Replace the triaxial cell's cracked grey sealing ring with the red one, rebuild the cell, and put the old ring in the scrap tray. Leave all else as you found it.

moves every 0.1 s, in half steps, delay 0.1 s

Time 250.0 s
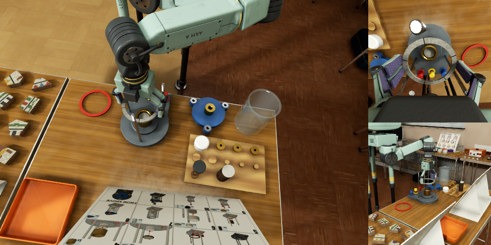C564 R479634329500600500402500522113e556578376

R501430498
R500430500e489466507
R498440499
R498454499
R500466500
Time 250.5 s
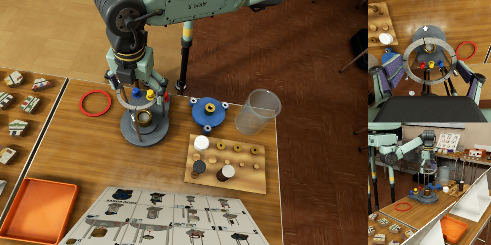C564 R479616329500600500402500522113e554570378

R500474500
hold
R498496499
hold
hold
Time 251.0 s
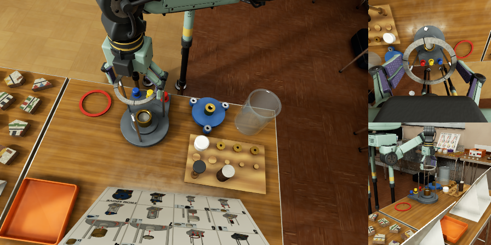C564 R479611329500600500402500522113e553568378

R503500492
R509500482500498500500
R514500470500496500500
R515500461498494499500
R517500450
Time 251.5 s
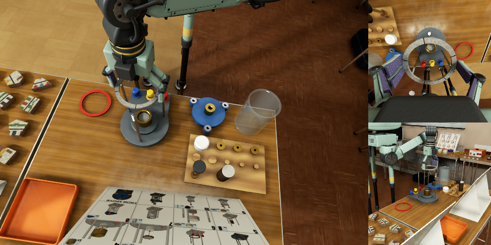C564 R481610326500600500402500521113e553568377

R519500441498496499500e488500480
R521500432500496500500
R524500427499494502500
R524500427
R526500426498496499500
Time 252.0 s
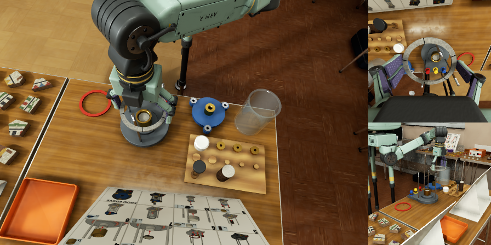C564 R486610310500600501401500516113e549569371

R522508428498496499500
R518518435498496499500
R515536453498496499500e491512483
R510552472497494500500
R506568487
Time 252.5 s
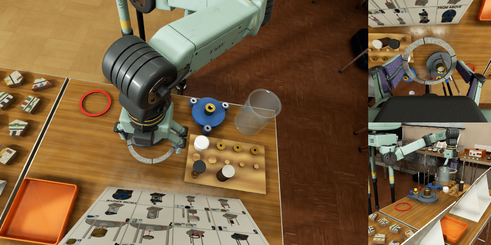C564 R491614293500600501401500513113e545572363

R502576497498496499500
R500582500498496499500
R500578500500496500500
R501574498
R501566498
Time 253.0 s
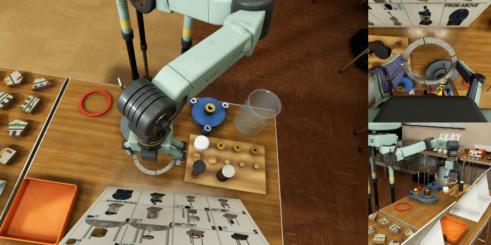C564 R492632291501600500400501509113e548581362

R500558500
R499548502
R500536503
R502524501
R502512501
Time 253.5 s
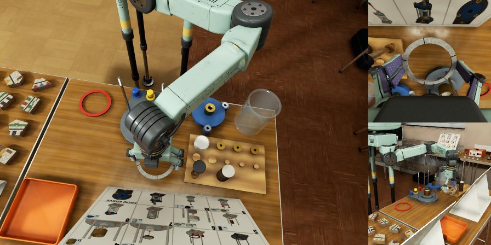C564 R492648291500600500400500509113e549588361

R500504500
hold
hold
R500510500
R500522500
R497536500
